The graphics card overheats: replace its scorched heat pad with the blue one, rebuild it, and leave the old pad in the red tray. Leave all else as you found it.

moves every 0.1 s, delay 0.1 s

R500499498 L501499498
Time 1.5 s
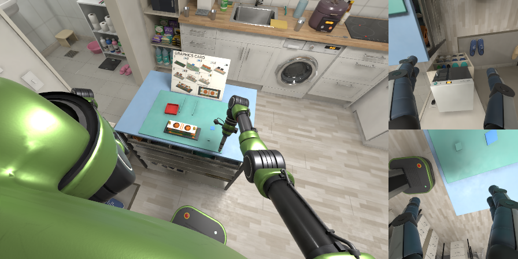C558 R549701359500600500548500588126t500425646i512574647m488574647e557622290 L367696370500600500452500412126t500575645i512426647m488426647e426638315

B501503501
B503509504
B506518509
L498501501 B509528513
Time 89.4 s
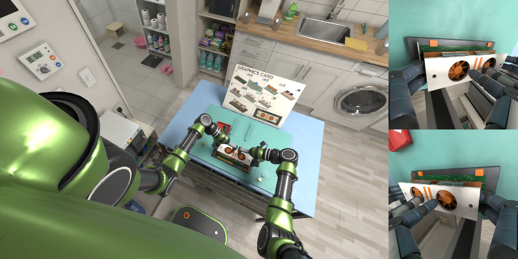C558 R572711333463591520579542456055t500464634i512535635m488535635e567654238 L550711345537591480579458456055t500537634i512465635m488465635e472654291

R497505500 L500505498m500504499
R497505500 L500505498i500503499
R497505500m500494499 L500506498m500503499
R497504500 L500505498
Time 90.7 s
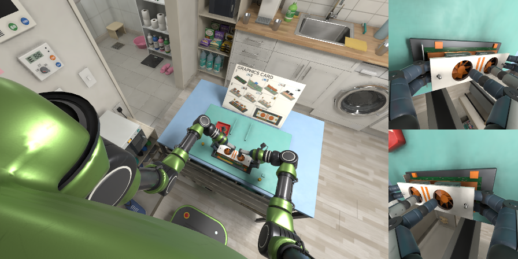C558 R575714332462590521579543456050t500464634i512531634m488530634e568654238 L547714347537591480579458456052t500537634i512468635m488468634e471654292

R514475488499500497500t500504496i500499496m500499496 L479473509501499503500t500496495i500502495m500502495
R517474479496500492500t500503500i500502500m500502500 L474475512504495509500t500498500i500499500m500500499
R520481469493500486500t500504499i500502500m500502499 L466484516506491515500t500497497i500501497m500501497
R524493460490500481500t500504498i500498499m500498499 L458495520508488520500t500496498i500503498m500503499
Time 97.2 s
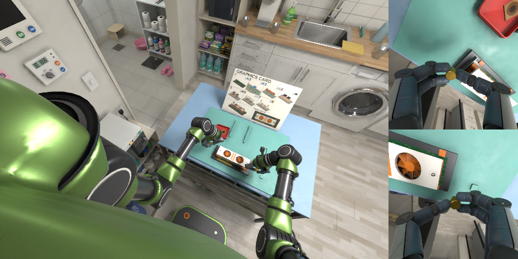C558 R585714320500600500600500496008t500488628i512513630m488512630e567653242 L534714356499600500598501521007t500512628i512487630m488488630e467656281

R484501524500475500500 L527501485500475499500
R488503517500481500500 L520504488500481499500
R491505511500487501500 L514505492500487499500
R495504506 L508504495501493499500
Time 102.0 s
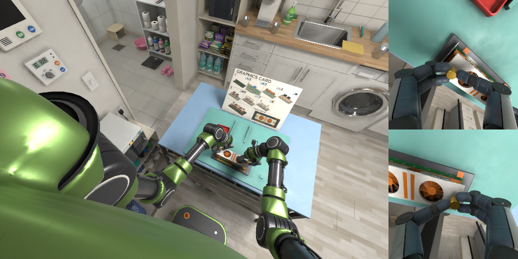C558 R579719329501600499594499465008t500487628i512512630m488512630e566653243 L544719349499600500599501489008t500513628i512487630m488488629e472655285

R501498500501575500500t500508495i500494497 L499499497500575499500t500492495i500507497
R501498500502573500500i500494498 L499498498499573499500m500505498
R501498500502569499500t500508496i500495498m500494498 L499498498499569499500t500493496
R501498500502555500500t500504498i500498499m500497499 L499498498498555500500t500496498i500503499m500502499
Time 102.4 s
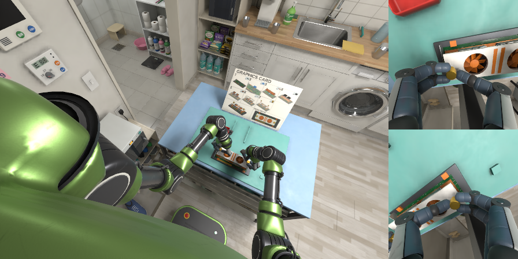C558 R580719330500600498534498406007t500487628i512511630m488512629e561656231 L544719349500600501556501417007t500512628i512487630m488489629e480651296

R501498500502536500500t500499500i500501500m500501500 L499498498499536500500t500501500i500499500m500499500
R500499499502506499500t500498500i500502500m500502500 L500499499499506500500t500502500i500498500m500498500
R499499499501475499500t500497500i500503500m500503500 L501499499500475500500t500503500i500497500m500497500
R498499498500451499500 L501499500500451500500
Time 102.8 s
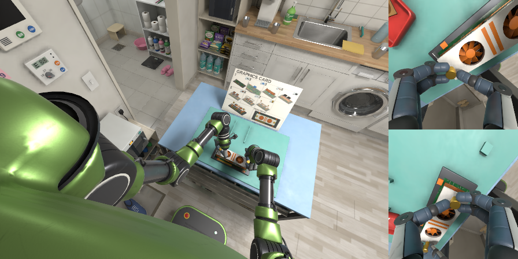C558 R580719330500600500516500401012t500485629i512513630m488514630e560656229 L544719349500600500539500408011t500514628i512485630m488486630e482650298

R498499499500436500500 L501499500500436500500t500502500
R498499499500429501500 L501499500500429500500
R499499499500426501500t500500499 L501500501500425500500
R499498499500425501500 L501499501501425500500
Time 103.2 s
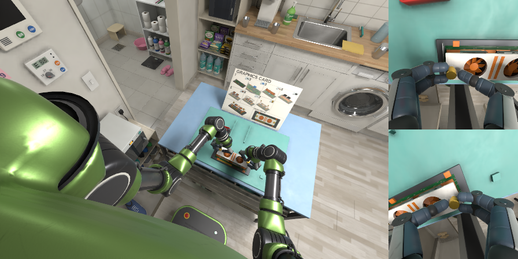C558 R580719330501600499581499441014t500484629i512515630m488515630e564655238 L544719349499600500593501464015t500516628i512484630m488485630e474654289

R499498498500428501500 L500499501501428499500t500501501m500499500
R499498498499433502500t500502502i500498501m500497501 L500498501502434499500t500498501i500503500m500502501
R499499497499450501500t500503502i500496501m500496501 L500498501502450498500t500496501i500505500m500504501
R499499498499471501500m500495500 L501498500502471499500
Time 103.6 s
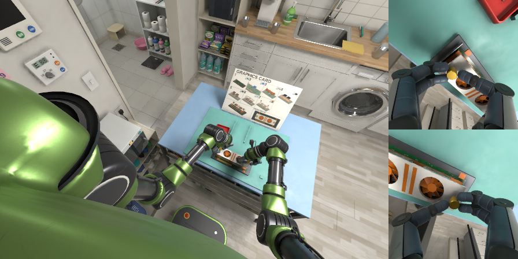C558 R579719329500600501599499516012t500485629i512514631m488514631e568651251 L544719350499600499592501540012t500515629i512485630m488486631e469656280

R499499499499504500500t500499500i500495500m500498500 L500499499501504499500t500495500i500502500m500505500
R499500500499533500500t500503498i500498498m500498498 L500500498501533500500t500499499i500501499m500502499
R500500500500555500500t500507496i500496497m500495497 L500500497501555500500t500495496i500504497m500504497
R499500500500567500500t500511494i500494496m500492496 L500500497500567500500t500493494i500507496m500505496
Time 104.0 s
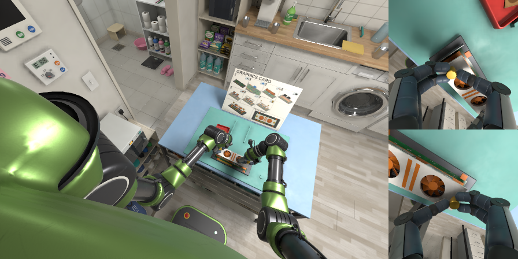C558 R579719329501600500600499494009t500486629i512512630m488513631e567652247 L544719350499600500598501518009t500513629i512486630m488488631e470656282

R500499500500573500500t500509494i500495497 L500499497500573499500t500492495m500505497
R500499500501576500500t500509494i500494497 L500498498499575499500t500492495
R501498500501575500500t500509495 L499498498499574499500i500507497m500505498
R501498500502571500500 L499498498499571499500
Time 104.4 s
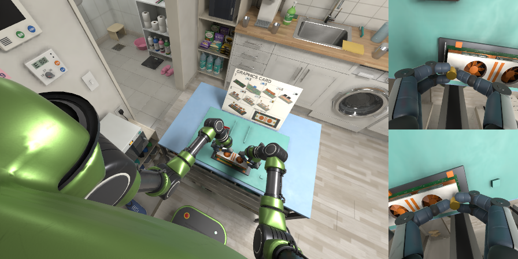C558 R580719330501600498560498420007t500487628i512511630m488512630e562656235 L544719349499600501577501437007t500512628i512487630m488489630e477653292

R501498500502563500500t500506497i500497499m500495498 L499498498499562499500t500495497i500505498m500503498
R500498500503545500500t500501499i500499500m500499500 L499498498499544500500t500499500i500501500m500501500
R500498500502520500500t500499500i500501500m500501500 L500498498499519500500t500501500i500499500m500499500
R499499499501487500500t500497500i500502500m500502500 L501498499500487501500t500503500i500498500m500498500
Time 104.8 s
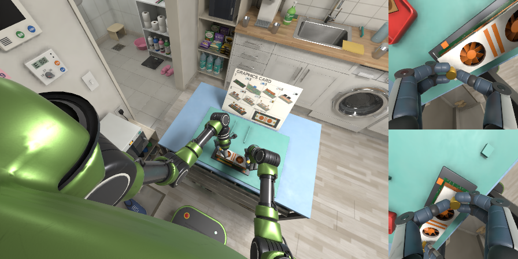C558 R580719330499600499506499400009t500486629i512512630m488513631e559657229 L543719349501600500530500405009t500513629i512486630m488488630e483649299

R498499499500460499500t500497499i500503499m500503499 L501499500500460501500i500498499m500497499
R498499498501441500500 L501499501501440501500
R498499499501431500500i500502500 L501500500501431500500
R498499499501427501500m500501500 L501499500501426500500t500501500
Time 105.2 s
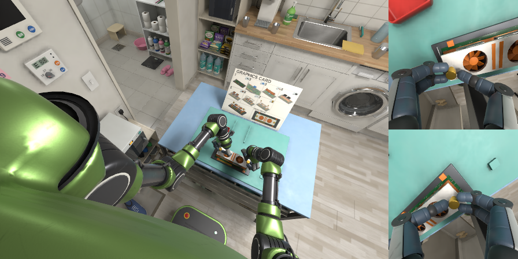C558 R580719329501600499560499420015t500483628i512514629m488516630e562656234 L544719349499600500577501437014t500515628i512484630m488485630e477653293

R498499499501425501500 L500499500501425499500
R499498499500427501500 L500499501501427499500i500501500
R499498498499430501500 L500499501501430499500
R499498498499443501500t500503502i500496501m500496501 L501499502502442498500t500496501i500504501m500504501
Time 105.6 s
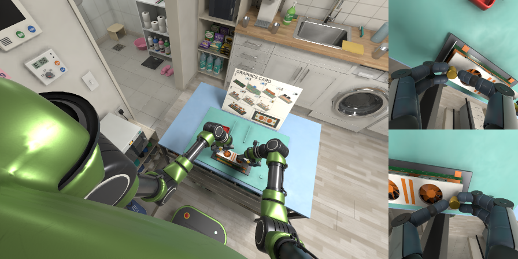C558 R579719329501600501600499494015t500483628i512515630m488516630e567652247 L544719350498600499598502518015t500516628i512484630m488485629e470656282

R499499498499461501500 L501498501502461498500
R500499499499491500500t500503501i500495500m500495500 L500498500502491499500i500504501
R500499499499522500500t500505500i500501499m500500499 L500499498501523500500t500501500i500501500m500499500
R500499500499547500500t500502499i500498499m500498499 L500500498501547500500t500497497i500503498m500502498
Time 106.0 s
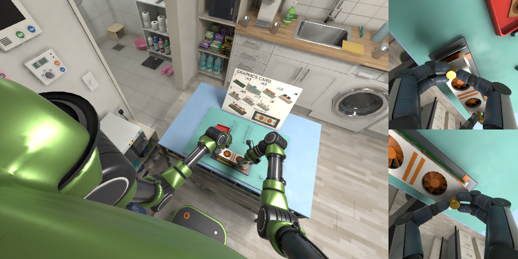C558 R579719329500600500599500516010t500486630i512513631m488513631e568650251 L544719350500600500592500540010t500514630i512486631m488487631e469656280

R500500500500563500500t500505496i500496497m500495497 L500500498500563500500t500493495i500505496m500505497
R500499501500571500500t500508494i500492496m500492496 L500499498500570499500t500490494i500507496m500506497
R501499500501575500500t500509494i500492496m500492496 L500498498500574499500t500491495
R501499500501575500500 L499498498499575499500i500507497m500505498
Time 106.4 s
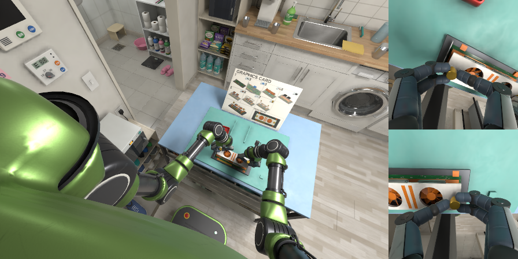C558 R579719330501600499581499442007t500487628i512511630m488512630e564654239 L544719349499600501593501464008t500512628i512487630m488489629e474654288

R501498500501572500500 L499498498499572499500
R501498500502568500500t500507496i500495498m500495498 L499498498499568500500t500493496i500506497m500504498
R501498501502552499500t500503498i500498499m500498499 L499497498499552500500t500497498i500502499m500502499
R500498500503532499500t500499500i500501500m500501500 L499497498499532500500t500501500i500499500m500499500
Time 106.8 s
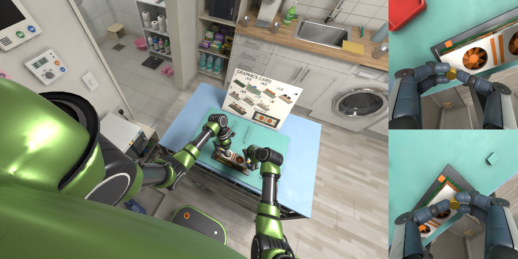C558 R580719330499600498516498401007t500487628i512511630m488512630e560656230 L544719349501600501539501408008t500512628i512487630m488489629e482650298

R500498500502500499500t500498500i500502500m500502500 L500498499499499500500t500502500i500498500m500498500
R499499499501470500500t500497500i500503500m500503500 L501498500500470501500t500503500i500498500m500497500
R498499499500447500500t500497500 L501499500500447501500
R498499498500434500500 L501499500500434501500
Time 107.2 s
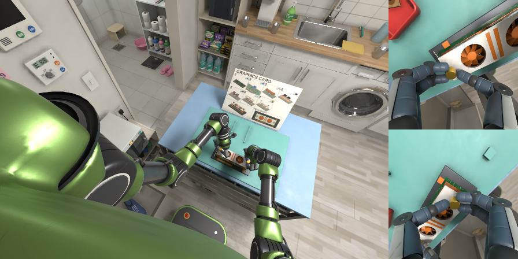C558 R580719330500600499535499406014t500484629i512514630m488515630e560656231 L544719349500600500556500417013t500515628i512484630m488485630e480651296

R498499499501428500500 L501500500500428500500t500501500m500500499
R498499499501425501500i500502500m500501500 L500500501500425500500
R499499499500426501500 L500499501501426499500
R499498498499429501500m500501500 L500499501501429499500
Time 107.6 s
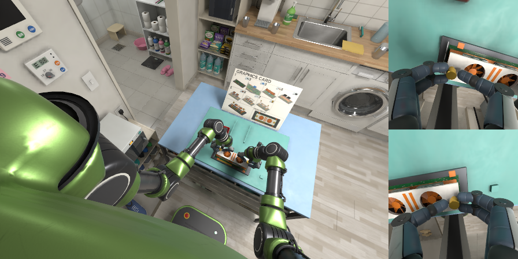C558 R579719330501600501594499465016t500483629i512516630m488516630e565654242 L544719350499600499599501489014t500516628i512484630m488485629e472655286

R499498498499436501500t500504500i500495500m500495500 L500499501502436499500t500496501i500505500m500503501
R499498498499454501500t500504501i500495500m500495500 L500499500502454499500
R499499498499477501500t500504501 L500499500502477499500m500503501
R499499499499510500500i500501500m500501500 L500499499501510500500t500501500i500501500m500499500
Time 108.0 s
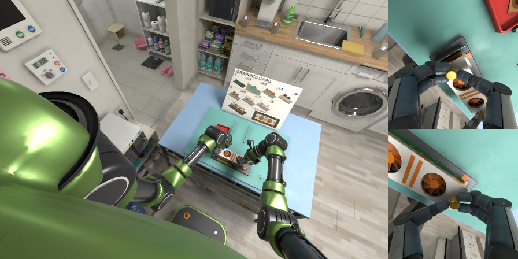C558 R579719329500600501597500524010t500486630i512513631m488513631e568650252 L544719350500600500588500547010t500513630i512486631m488487631e468656280

R500500499499538500500t500503497i500497498m500497498 L500499498501538500500t500497498i500503498m500502499
R500500500499558500500t500506495i500495497m500494497 L500500497500558500500t500493495i500506496m500505497
R500500500500568500500t500508493i500492496m500491495 L500499498500568499500t500490494i500507496m500507497
R500499501500573500500t500508495i500494497m500493496 L500499497500573499500m500505497
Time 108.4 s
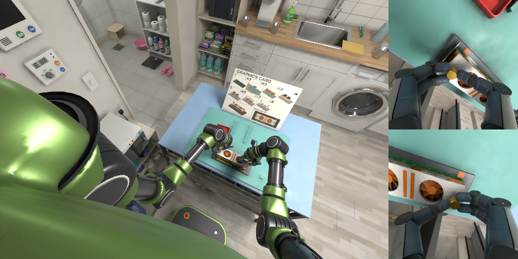C558 R579719329501600499595499469008t500487628i512512630m488512630e566653244 L544719349499600500600501494008t500513629i512487630m488488629e471655284

R501498500501575500500i500494498m500493497 L500498497500575499500i500507497
R501498500501574500500 L499498498499573499500
R501498500502571500500 L499498498499570499500m500505498
R501498501502558499500 L499498498499558499500
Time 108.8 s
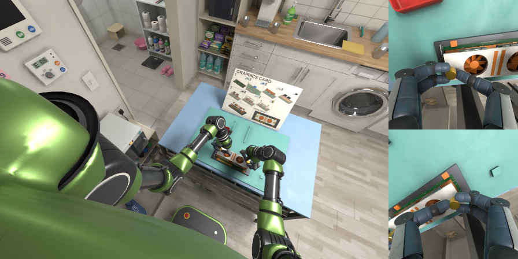C558 R580719330500600498538498407007t500487628i512511630m488511630e561656232 L544719349500600501560501420007t500512628i512487630m488488629e480652295

R500498501503536499500 L499498498499536500500
hold
R500498500t500507496m500495497 L500498499
Rm500494497
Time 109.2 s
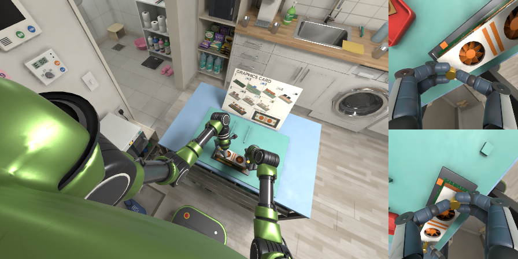C558 R580719330500600500507500400007t500487628i512511630m488512630e559657228 L543719349501600500531500405007t500511628i512487630m488488629e483649299

hold
R500498500500500500500t500506497i500496498m500495498 L500498499500500500500t500494496i500506497m500504498
R500498500500503500500t500502499i500498499m500498499 L500498499500503500500t500498499i500503499m500502499
Rt500499500i500501500m500501500 Lt500501500i500499500m500499500
R499499499500487500500t500498500i500502500m500502500 L500499499501487501500t500502500i500498500m500498500
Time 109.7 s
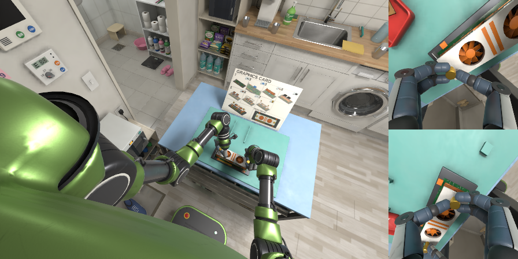C558 R580719330500600500505500400008t500487628i512512630m488512631e559657228 L543719349501600499529499404008t500512629i512486631m488488630e484649300

R498499499500465500500t500497500i500503500m500503500 L501499500501464501500t500503500i500497500m500497500
R498500498500445500500 L501500500501444501500
R498499498500433500500 L501499501501433500500
R498499499500427501500 L500499500501428500500m500499500
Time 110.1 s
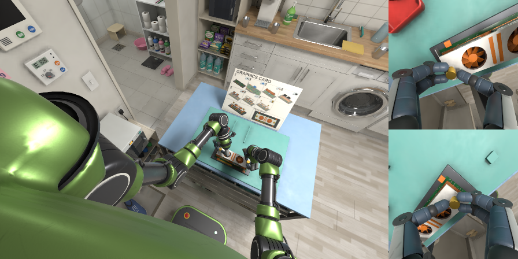C558 R579719330501600499545499411014t500484629i512515630m488515631e561656233 L544719349499600500566501425014t500515629i512483631m488485630e478652294

R498499499500425501500 L500499501501425499500
R499499499500426501500i500501500m500501500 L500499501501426499500t500501500
R499498498500429501500 L500499501501429499500t500502500
R499498497499438501500t500504501i500495500m500495500 L500499501502438499500t500496501i500505500m500504501
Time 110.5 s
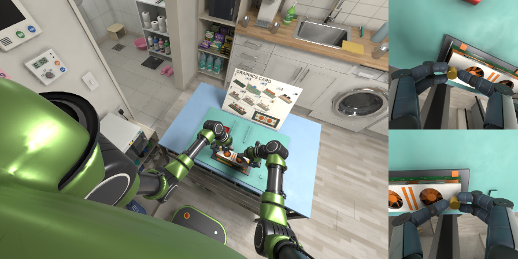C558 R579719330501600501597499478015t500484629i512515630m488516631e567652246 L544719350498600499600502502015t500516629i512483631m488484630e470656283

R499498497499456501500i500495500 L501499501502456498500
R499499498499480501500t500504501 L501499500502481499500i500505500m500504501
R499500499499513500500t500500499i500499499m500499499 L500499499501513499500t500501500i500501500m500505500
R499500500499540500500t500504497i500497498m500497498 L499499498501540500500t500497498i500503498m500503498
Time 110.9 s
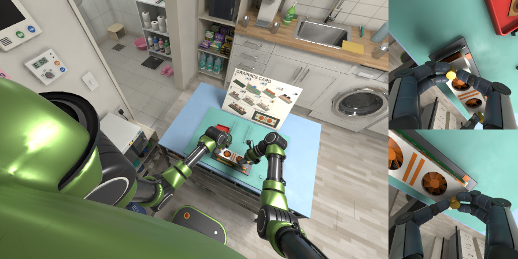C558 R579719329500600501597500523010t500486630i512513631m488513631e568650251 L544719350500600500589500546010t500513630i512486631m488486631e468656280

R500500500499560500500t500507495i500494496m500494496 L499499498500559500500t500493496i500506497m500505497
R500499500500569500500t500509494i500493496m500492495 L500499498500569500500t500489493i500508496m500505496
R500499500500574500500t500508495i500494497m500493496 L500499498500574499500
R500499500501575500500t500508495m500493497 L500498497499576499500t500489493m500505497
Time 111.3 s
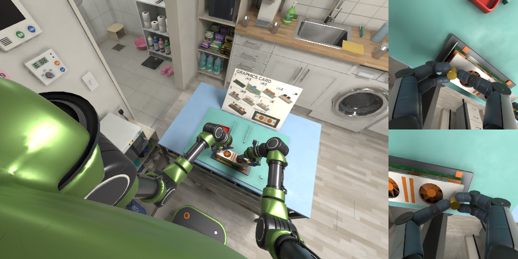C558 R579719330501600499590499457008t500487628i512511630m488512630e564654240 L544719349498600501598502481007t500513629i512487630m488489630e473655287

R501498500501574500500 L499498498499573499500t500490494
R501498500502570499500 L499498498499570499500
R500498500502558499500t500504498i500497499m500497499 L499498498498558499500t500495498i500504499m500503499
R500498500503539499500t500500501i500500501m500501500 L499497498498539500500t500501500i500501500m500501500
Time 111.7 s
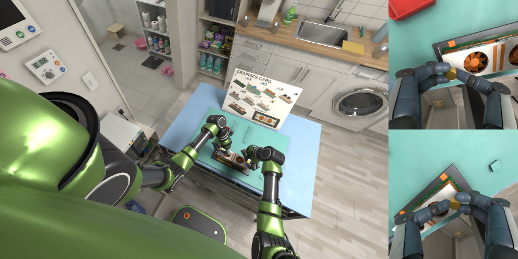C558 R580719330500600498527498404007t500487628i512511630m488512630e560656230 L544719349501600502550501414007t500512629i512487630m488489630e482650297

R499498500502510500500t500498500i500502500m500502500 L500498499499510501500t500502500i500499500m500499500
R499499499501478500500t500497500i500503500m500503500 L500498499500478501500t500503500i500497500m500497500
R498500499500453500500m500502499 L501499500500453501500t500503499i500497499m500497499
R498499498500438500500i500502499 L501499500500437500500
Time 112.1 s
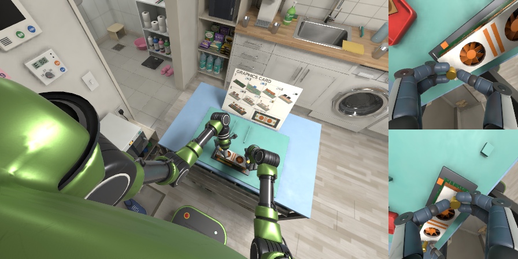C558 R580719330500600499522499402012t500485629i512514630m488515630e560656231 L544719349500600501545501411012t500515629i512485631m488486631e481651297

R498499499501430500500t500499499 L501499500500430500500m500498499
R498498499501426501500 L500499500500426499500t500501500
R499498499501425501500 L500499500501426499500
R499498499500428501500 L500500501501428499500
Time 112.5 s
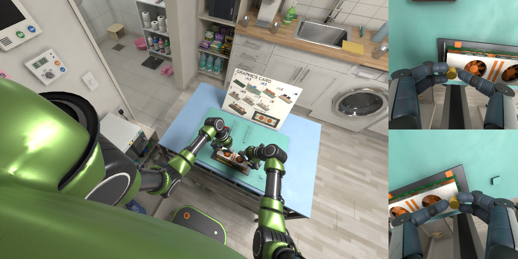C558 R579719329501600500586499449015t500484628i512515629m488516630e565654241 L544719350499600500596501472016t500517629i512483630m488484630e472655286

R499499498500432501500t500500502i500499501m500498501 L500499501501432499500t500499501i500502500m500501501
R499499498499448501500t500503502i500496501m500496501 L500499501502448499500t500496501i500504500m500504501
R499499498499468501500 L500498500502469499500
R500499499499501500500t500504500i500500501m500501500 L500499499501501499500t500495500i500505500m500505500
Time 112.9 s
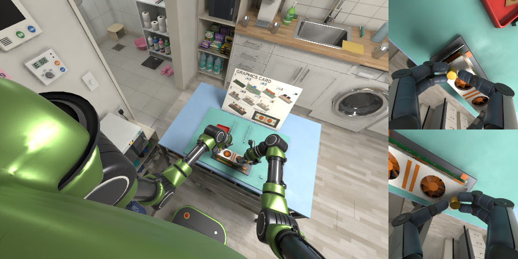C558 R579719329500600501598500520012t500485629i512514631m488514631e568650252 L544719350499600499590501544013t500515630i512485630m488486631e468656280

R500499500499531500500t500505500i500501500 L500499498501531500500t500499500i500500501m500501500
R500499500499554499500t500501499i500498499m500498499 L500500498500553500500t500497498i500502499m500502499
R500499500500566500500t500504497i500495498m500494498 L500500497500566500500t500493495i500505497m500504497
R500500501500572500500t500507495i500492497m500492497 L500499497500572499500t500490493i500507496m500506496
